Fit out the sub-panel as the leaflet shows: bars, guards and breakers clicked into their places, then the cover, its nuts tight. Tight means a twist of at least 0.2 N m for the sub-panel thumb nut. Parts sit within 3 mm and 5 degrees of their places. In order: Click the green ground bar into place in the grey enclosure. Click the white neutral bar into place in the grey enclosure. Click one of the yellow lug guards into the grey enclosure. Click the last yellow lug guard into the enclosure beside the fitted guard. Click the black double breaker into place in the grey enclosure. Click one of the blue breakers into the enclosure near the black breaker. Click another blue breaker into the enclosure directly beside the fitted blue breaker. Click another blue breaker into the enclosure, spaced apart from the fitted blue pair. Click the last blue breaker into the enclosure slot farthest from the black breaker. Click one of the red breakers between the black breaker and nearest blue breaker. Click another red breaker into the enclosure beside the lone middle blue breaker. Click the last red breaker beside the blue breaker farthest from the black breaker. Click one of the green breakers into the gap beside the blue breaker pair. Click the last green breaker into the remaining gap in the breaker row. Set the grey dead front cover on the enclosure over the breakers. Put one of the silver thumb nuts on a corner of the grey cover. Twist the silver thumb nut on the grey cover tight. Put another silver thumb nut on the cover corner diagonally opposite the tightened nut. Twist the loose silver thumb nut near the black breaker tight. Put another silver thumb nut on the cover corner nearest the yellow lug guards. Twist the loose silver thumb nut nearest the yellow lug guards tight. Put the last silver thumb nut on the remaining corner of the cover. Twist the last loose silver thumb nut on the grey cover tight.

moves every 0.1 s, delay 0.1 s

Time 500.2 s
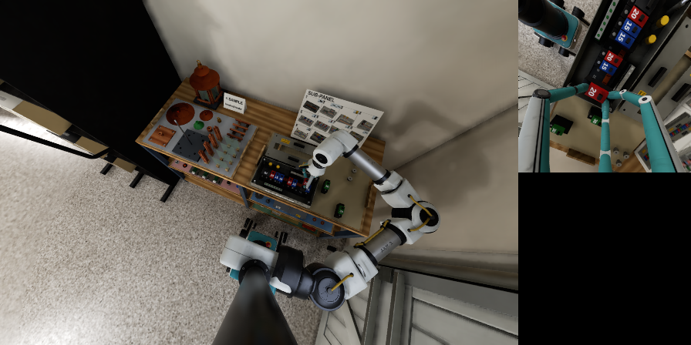C568 R563704322501600501538498592030t500459700i508508701m491507700e630644267

hold
hold
R499503500500499501500
R499509500
R499514500500499501500
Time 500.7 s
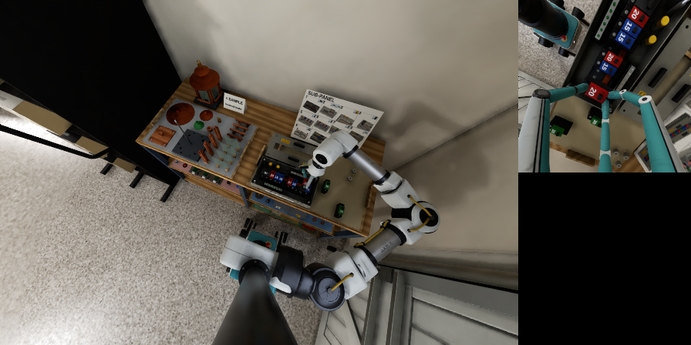C568 R563706322500600501538498593030t500459700i508508701m491507700e631645267

R499517500
R499519499e503506495
R499519499e503507495
R500519499
R501518498
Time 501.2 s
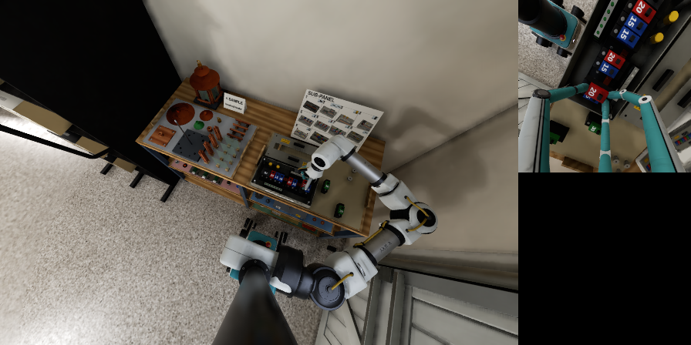C568 R563714323500600501537499593030t500459700i508508701m491507700e631648266

R501517498
R500514499
R499512499
R499511500
R499510499
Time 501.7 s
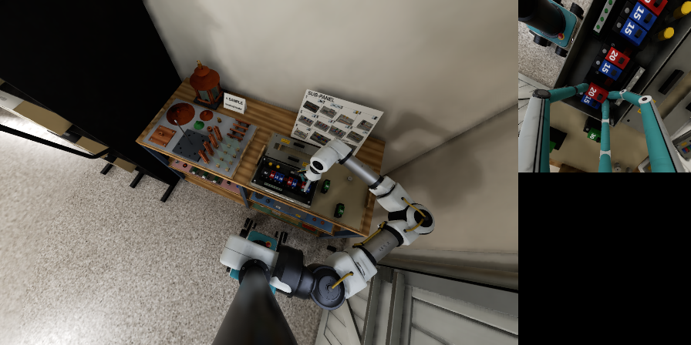C568 R563720322500600501537499593030t500459700i508508701m491507700e631651265

R499509499
R499509499
R499510500
R499510500
R499512499
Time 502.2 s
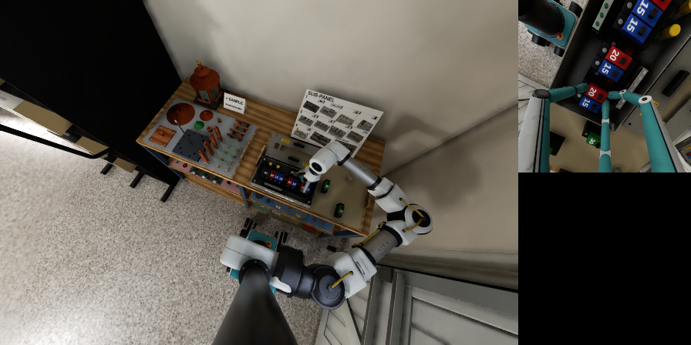C568 R563723323500600502537499593029t500459700i508507700m492507700e632653266

R499512499
R499512499t500505499i500496499m501496499
R499512499t500508499i500493499m503493499
R499511499t500511499i500490498m504490499
R499507499t500515499i500487498m505488499
R499502498t500519499i499484498m506485499
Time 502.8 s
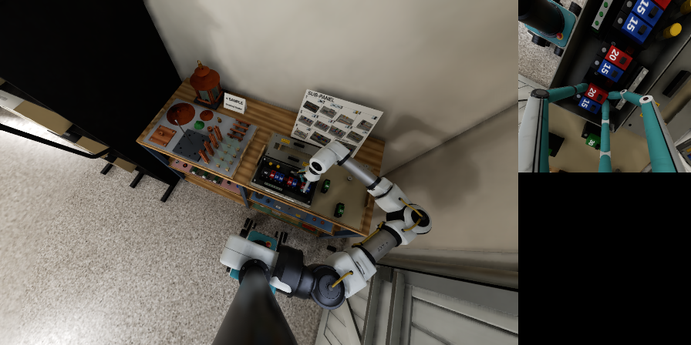C568 R564724324499600501537499593030t500458699i508507699m491507699e632653266

R499498498t500520499i498482498m507483499
R498495498
R498495498
hold
hold
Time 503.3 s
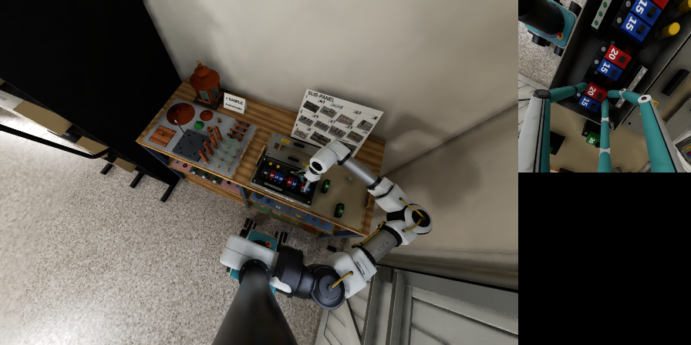C568 R563723323500600501538499593030t500457701i510506701m492506703e631653265

hold
Rt500477499i510506500m490506500
Rt500473499i513508500m487508500
Rt500472499i513507499m487507499
Rt500492499m492504500
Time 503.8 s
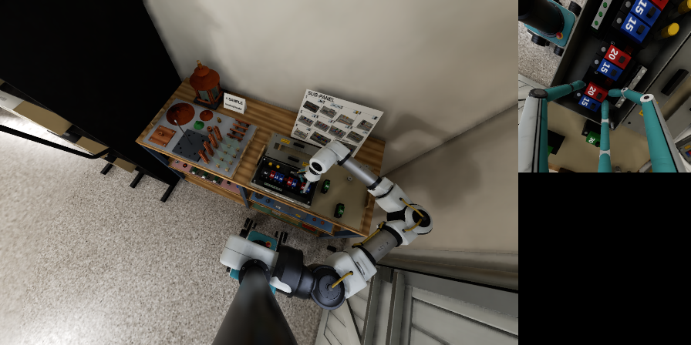C568 R563722323500600502537499593060t500434701i520511701m482511703e631652265

Rt500508500i498499499m501499499
Rt500513499i495497499m504497498
Rt500511500
hold
Ri499499500
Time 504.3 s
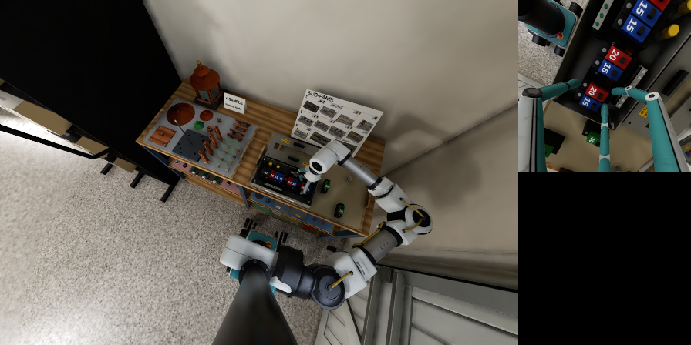C568 R563722323500600501537499593053t500442700i518511700m482510700e631652265

Rt500501500
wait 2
R499489499
R502479499
R513469501
R527466502499500500500
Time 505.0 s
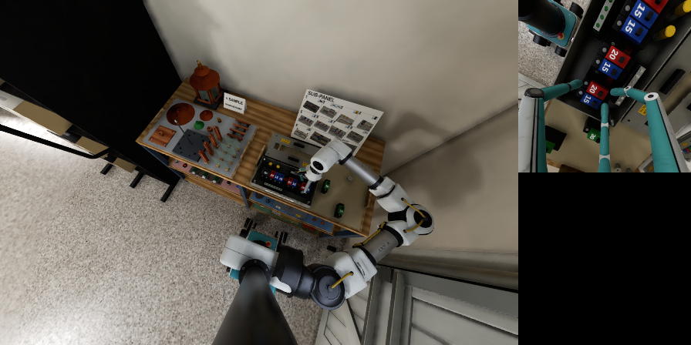C568 R565717323500600502537499593052t500444700i518510700m483510700e632650264

R544473504
R556481505
R564492506e515496466
R564500506499501500500e514499467
R555509505
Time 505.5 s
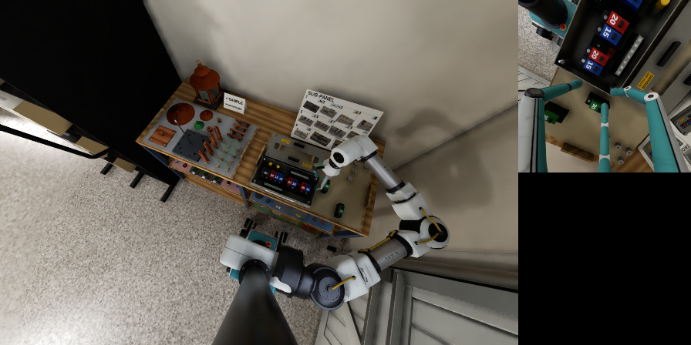C568 R586711325499600500537500593052t500444700i518510700m483510700e637647253

R543516504
R526520502500500499500
R513521500
R504515500
hold
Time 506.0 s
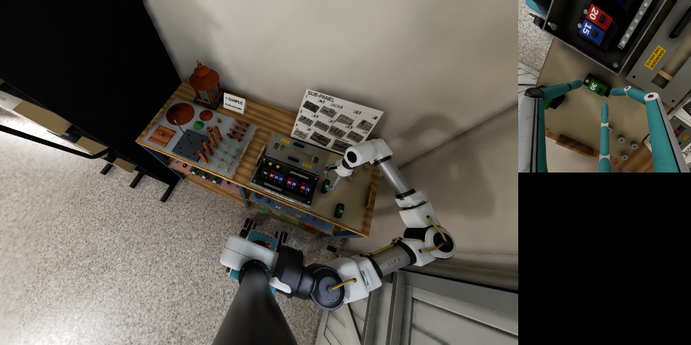C568 R597717326499600500538501593052t500444700i518510700m483510700e639649248

hold
hold
hold
R499504499
R499508499
R499513499
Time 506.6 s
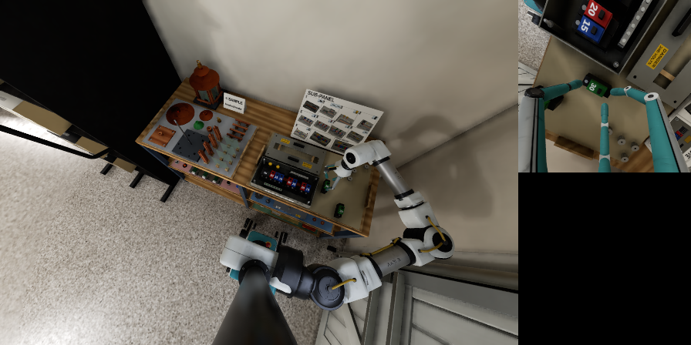C568 R597719326500600500538500593052t500444700i518510700m483510700e639650248

R499515500
R499514500
R499511500
R499507499
R498504498
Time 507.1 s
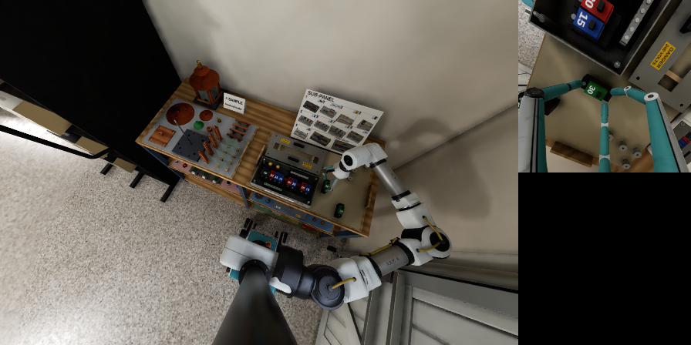C568 R597725326500600500538500593052t500444700i518510700m483510700e639653248

hold
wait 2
R499499500
hold
hold
Rt500518500i490494500m510494500
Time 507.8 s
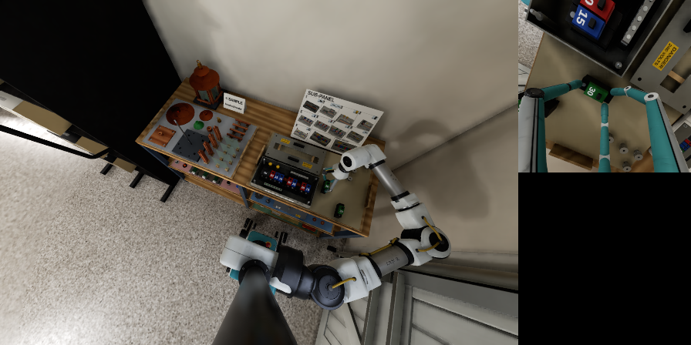C568 R597726326500600500538500593052t500444700i518510700m483510700e639653248

hold
Rm508495499
Rt500511498i493496498m507495498
Rt500516498i490493497m510493497
Rt500521496i488491495m512490495
